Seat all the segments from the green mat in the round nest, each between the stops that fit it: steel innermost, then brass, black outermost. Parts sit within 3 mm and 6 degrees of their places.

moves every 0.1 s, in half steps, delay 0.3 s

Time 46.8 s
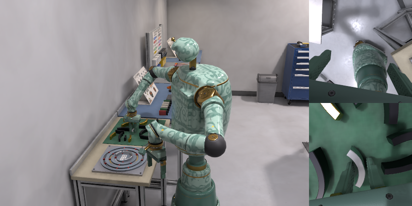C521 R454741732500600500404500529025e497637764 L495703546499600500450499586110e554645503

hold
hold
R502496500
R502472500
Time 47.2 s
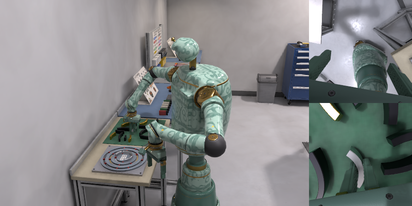C521 R454741732500600500404500529013e497637764 L495703546499600500450499586110e554646503

R500446498
R498440486500494500500
R496450468500486500500
R489466441500478500500
R486480419500474500500e453504476
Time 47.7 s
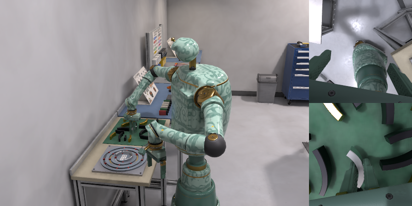C521 R454735732500600500404500529013e499635765 L495703546499600500450499586110e554646503

R482490403500472500500e435508464
R481494398500470500500e428510455
R483498395500470498500
R483498393500472500500
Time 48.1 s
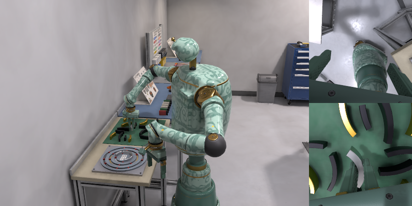C521 R452728720500600500401500516013e496634764 L495703546499600500450500586110e554645503

R483498393500472500500
R483498393500472500500
R483498393498472500500
R483498395498472500500
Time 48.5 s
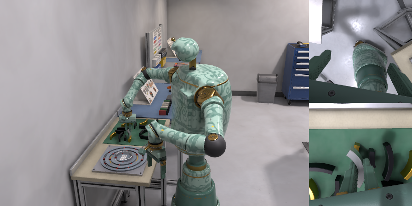C521 R448728696500600500400500492013e477638749 L495703546499600500450500586110e553646503

R483498395500470500500
R483496393500470502500
R483496393498472502500
R483498395498472500500
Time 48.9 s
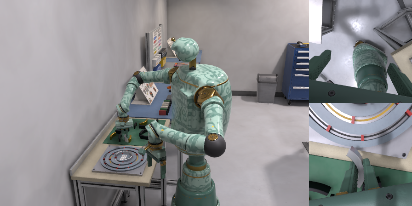C521 R445728676501600500403501474013e467640737 L495703546499600500450500586110e553646503

R483498395500472500500e472506403
R481498398500472502500e480506402
R482496407498472502500e487508413
R488498423498472500500
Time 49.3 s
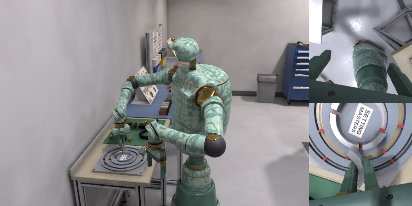C521 R440728651501600500412501452013e457643712 L495703546499600500450500586110e553646503

R491508447498478500500
R494518467500484502500
R496530486
R500536496
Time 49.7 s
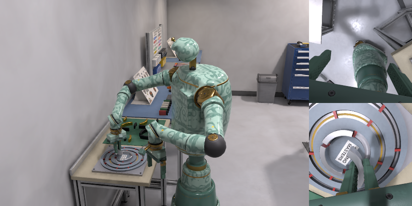C521 R438728634501600500423501437013e456645699 L495703546500600500450499586110e553646503

R500524502
hold
R500498502
hold
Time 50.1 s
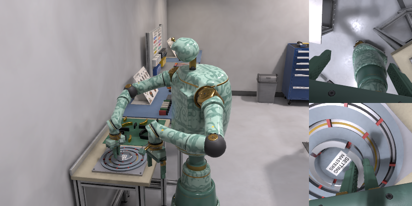C521 R437734630500600500427500431013e457649693 L495703546499600500450499586110e553646503

hold
R500502500
R500504500498498498500
R500508500
R500510500
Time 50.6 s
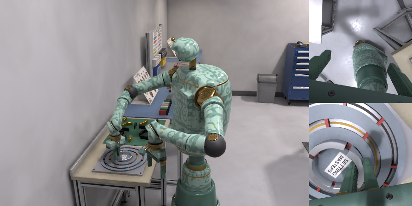C521 R437735630500600500427500431013e457650693 L495703546499600500450499586110e554646502

R502512500
R500512500
R500508500
hold
